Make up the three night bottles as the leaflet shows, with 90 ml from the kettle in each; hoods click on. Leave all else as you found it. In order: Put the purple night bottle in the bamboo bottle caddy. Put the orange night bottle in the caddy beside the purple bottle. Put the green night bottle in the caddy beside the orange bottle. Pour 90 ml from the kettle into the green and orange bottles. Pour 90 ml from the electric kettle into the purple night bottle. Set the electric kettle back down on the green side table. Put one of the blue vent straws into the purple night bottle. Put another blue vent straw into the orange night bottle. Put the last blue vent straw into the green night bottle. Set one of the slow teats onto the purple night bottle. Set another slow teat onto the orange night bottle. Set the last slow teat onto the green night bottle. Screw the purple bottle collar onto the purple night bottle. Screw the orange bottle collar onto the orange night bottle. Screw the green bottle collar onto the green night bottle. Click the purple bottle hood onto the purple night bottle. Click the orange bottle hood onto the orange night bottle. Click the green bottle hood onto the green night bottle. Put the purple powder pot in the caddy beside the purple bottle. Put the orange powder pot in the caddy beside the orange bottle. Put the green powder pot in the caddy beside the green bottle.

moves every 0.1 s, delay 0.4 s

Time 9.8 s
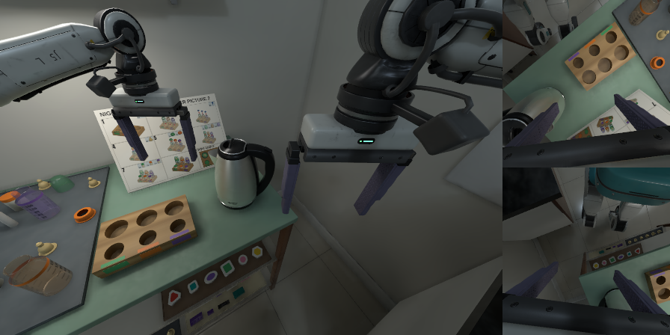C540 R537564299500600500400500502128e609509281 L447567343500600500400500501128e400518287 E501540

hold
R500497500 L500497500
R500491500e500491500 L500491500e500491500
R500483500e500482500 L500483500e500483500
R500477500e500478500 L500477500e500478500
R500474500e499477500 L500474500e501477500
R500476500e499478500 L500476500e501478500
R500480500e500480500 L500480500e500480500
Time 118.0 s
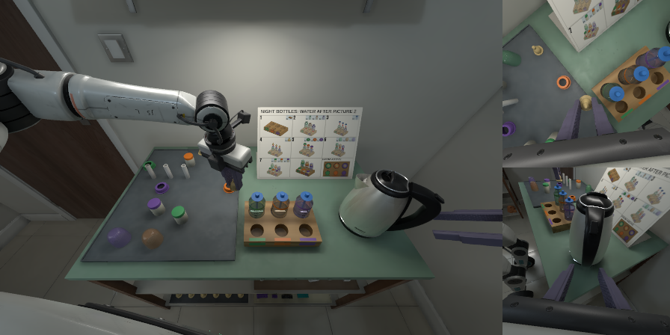C544 R630607307440568541556500583055e640539214 L493600337509599515585500448025e416519308 E512544

L550500493500508500500
L549503493500508499500
L546506494501508499500
L541507495501506499500
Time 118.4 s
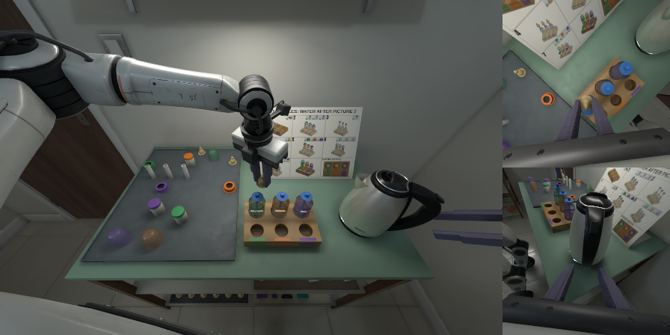C544 R630607307440568541556500583055e640539214 L515594334510599513578500437025e435516312 E512544

L535507495501504499500
L525506497
L511502499
hold
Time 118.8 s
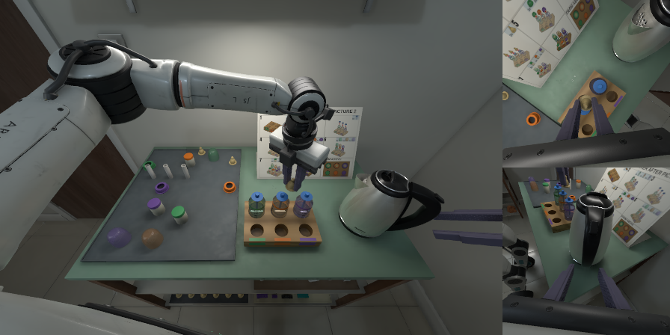C544 R630607307440568541556500583055e640539214 L537595331512599512569500428025e455518312 E512544

L499500500500500499500
hold
L500503500
L499508501
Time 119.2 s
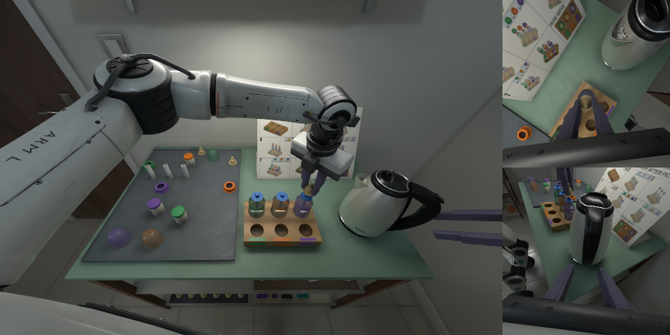C544 R629607307440568541556500583055e640539214 L547597330512599512567501426025e465521311 E512544

L499512501
L500513501
L500511500
L500507500
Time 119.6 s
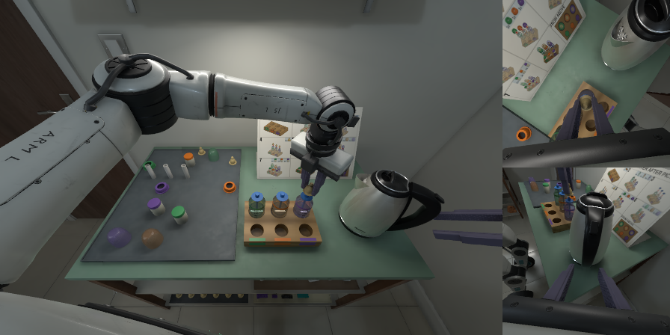C544 R630607307440568541556500583055e640539214 L548598330513598512567500426025e465521311 E512544

L500504500
hold
hold
L500501500500500500519
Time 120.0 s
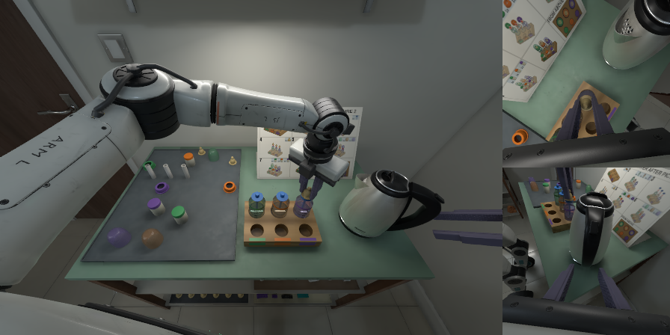C544 R630607307440568541556500583055e640539214 L547602330513598512567500426025e465524311 E512544

hold
hold
hold
hold
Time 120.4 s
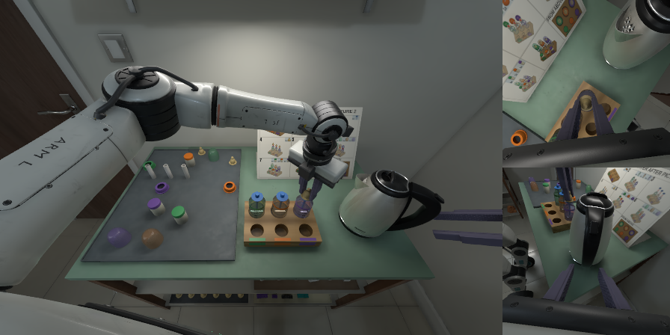C544 R630607307440568541556500583055e640539214 L547604330513598512567500426025e465525311 E512544

hold
L499492499e500492499
L498478499
L495473501
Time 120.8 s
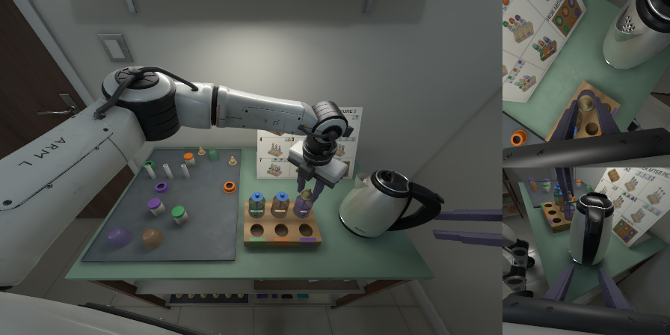C544 R630607307440568541556500583055e640539214 L547604330513598512567500426044e465525311 E512544

L491478505
L484486512500499499500
L477493519501497498500
L471500526503496497500
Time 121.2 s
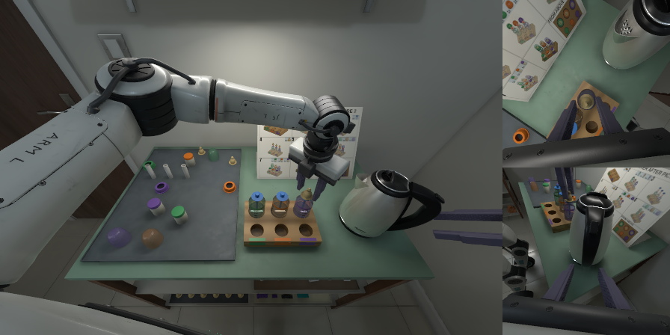C544 R630607307440568541556500583055e640539214 L547601330513598512567500426044e465521311 E512544

L466505533504495496500
L464510536505493495500
L464514537506492495500
L466515536507492495500
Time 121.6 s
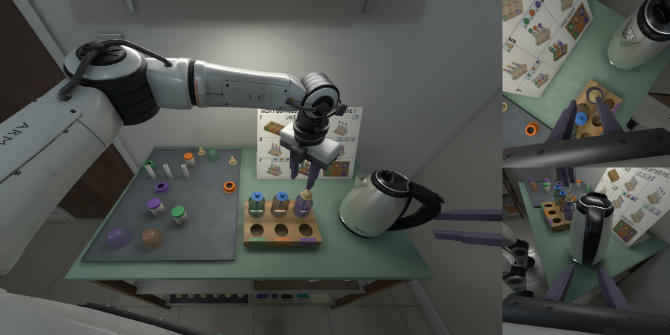C544 R630607307440568541556500583055e640539214 L540593335515598513568500427044e457518312 E512544

L467516536507493495500
L467517537507493495500
L466518538507492495500e475510497
L467517538507492495500
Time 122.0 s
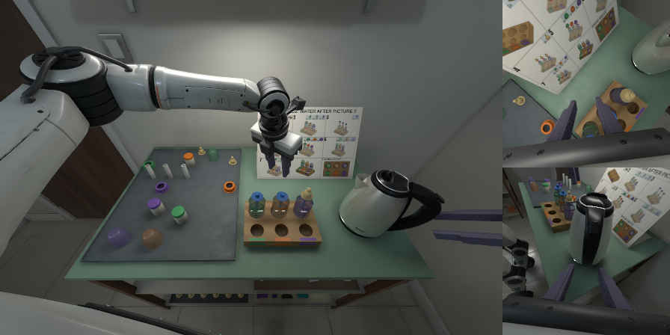C544 R630607307440568541556500583055e640539214 L524596350520595522575500434044e440520313 E512544

L467517537507492496500
L467518537507493496500
L467518537508493496500
L468517536508492496500
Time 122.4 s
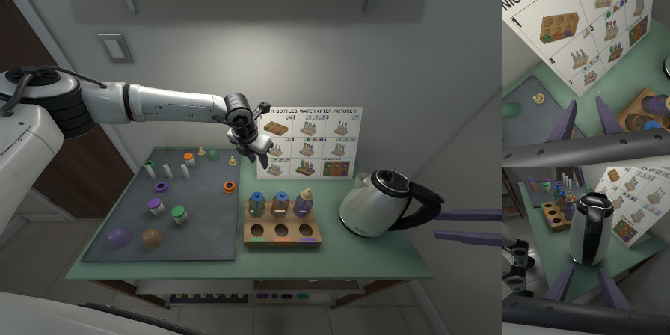C544 R630607307440568541556500583055e640539214 L509604367524591535582500443044e427525312 E512544

L470517534507493496500
L473516531506495498500
L476514526504496499500e500510500
L484510518e502504500
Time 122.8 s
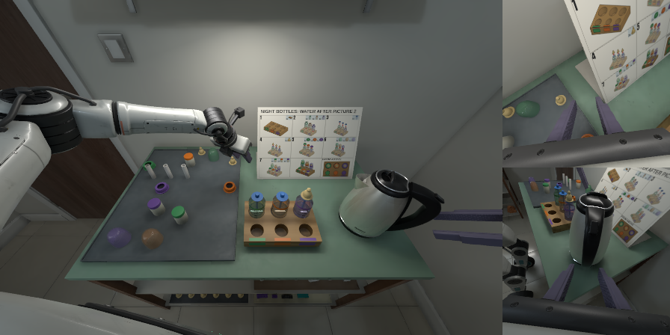C544 R630607307440568541556500583055e640539214 L494612383525585547588500453044e419532311 E512544

L493504508
hold
L500500500
hold
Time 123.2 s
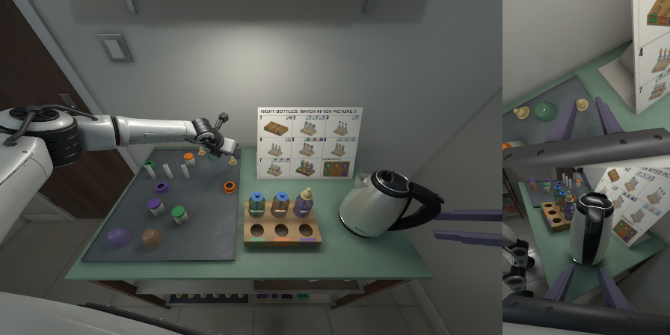C544 R630607307440568541556500583055e640539214 L482619397524579556592500461044e416538310 E512544

L501505501
L502513504
L503518506
L503519506
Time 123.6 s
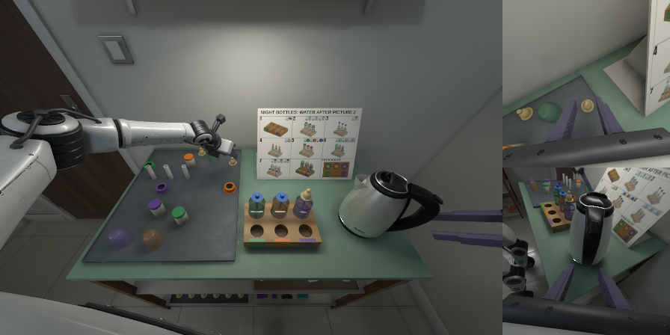C544 R630608307440568541556500583055e640539215 L480621399524579556592500461044e417540310 E512544

L502516506
L502514505
L501510503
L501504501
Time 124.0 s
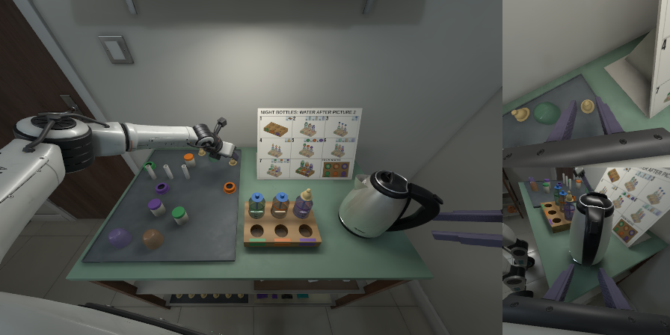C544 R630608307440568541556500583055e640539215 L481626401524579556592500461044e420543311 E512544

hold
hold
L500500500500500500479
hold
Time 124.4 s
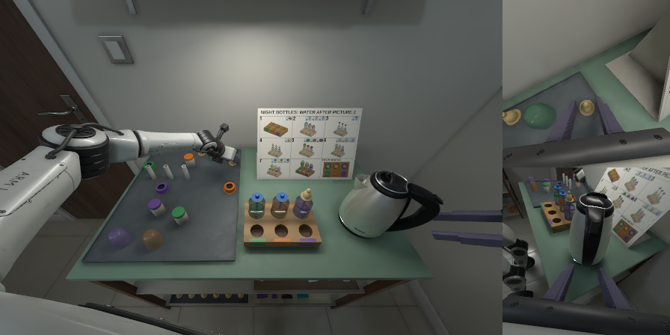C544 R630608307440568541556500583055e640539215 L482632403524579556592500461044e424547311 E512544

hold
hold
hold
hold
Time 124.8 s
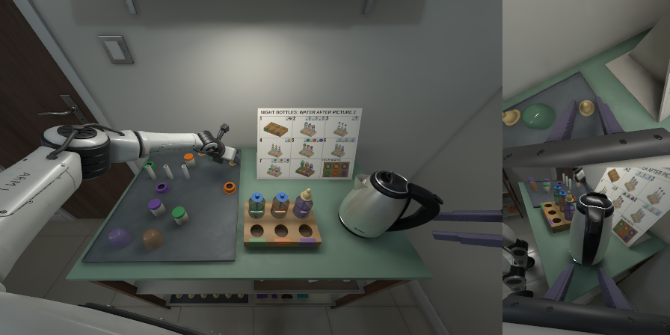C544 R630608307440568541556500583055e640539215 L482633403524579556592500461044e424547311 E512544

hold
hold
L500498500
L501488498
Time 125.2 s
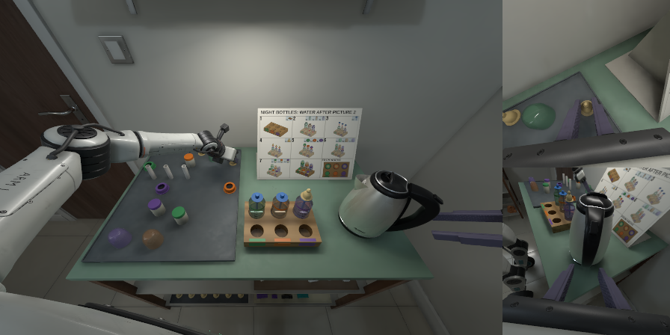C544 R630608307440568541556500583055e640539215 L482633403524579556592500461025e424547311 E512544

L503477495
L509473486
L516474475500502500500
L523475466500506500500
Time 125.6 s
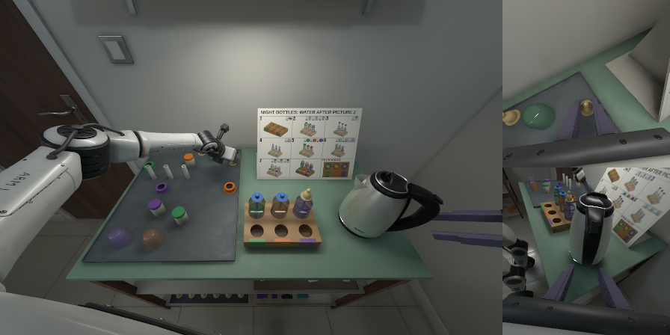C544 R630608307440568541556500583055e640539215 L482632403524579556592500461025e424547311 E512544

L526476461500508500500e488482497
L528477458500509500500e490482496
L529478457499510500500e493486497
L529479457499511500500e494488497
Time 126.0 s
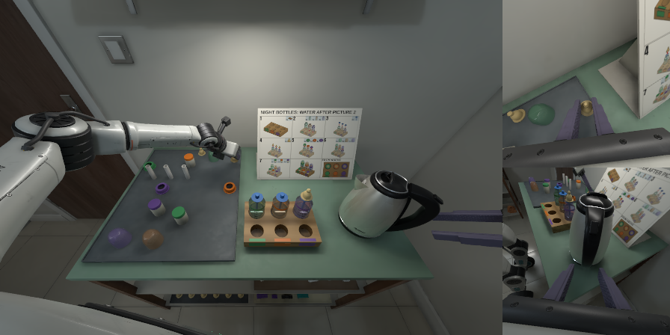C544 R630608307440568541556500583055e640539215 L486622396524579556592500460025e419540311 E512544

L529479457500511500500e497487498
L529480456499511500500e500487499
L530481456499511500500e503486500
L530483455500511500500
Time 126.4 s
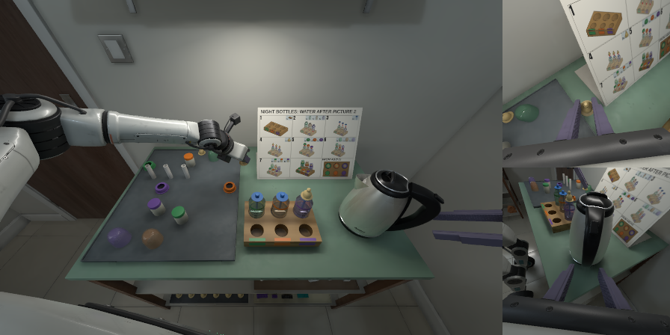C544 R630607307440568541556500583055e640539215 L497612381531579554586500450025e414532309 E512544

L530485455500511500500
L529488457499510500500
L527493459499509500500
L525498463499507500500e517495505
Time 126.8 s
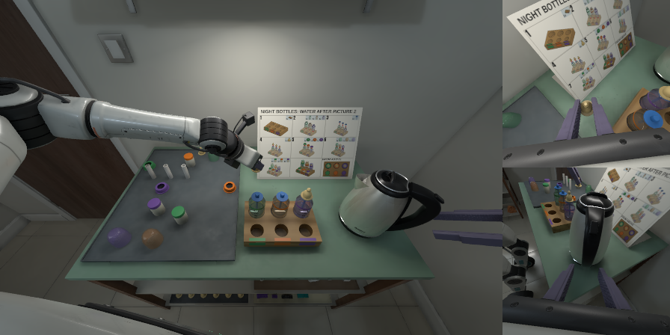C544 R630607307440568541556500583055e640539214 L509602361539579548577500436025e414527309 E512544

L520501470500505500500
L511501483
hold
hold
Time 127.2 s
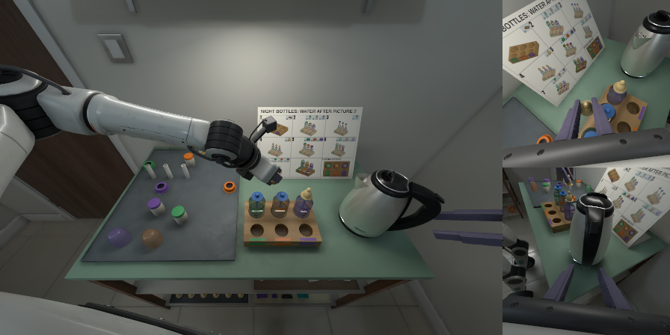C544 R630607307440568541556500583055e640539214 L524595339547579540565500424025e420524310 E512544

hold
L501506500
L501511500
L500513500
